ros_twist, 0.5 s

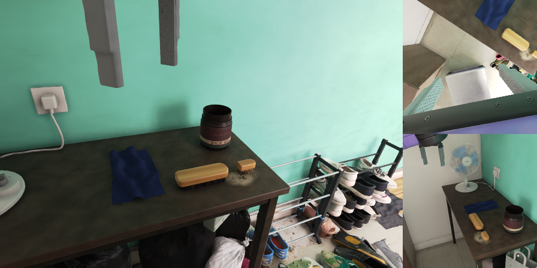R 681 -136 372, 0 0 -100, 0 -100 0, 110. Camera 496 119 443, 33 -81 -48, -92 -40 4

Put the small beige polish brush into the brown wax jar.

twist: {linear: {x: -0.001, y: -0.001, z: -0.109}, angular: {x: 0.00, y: 0.00, z: 0.00}}
gripper: {position: 0.110}
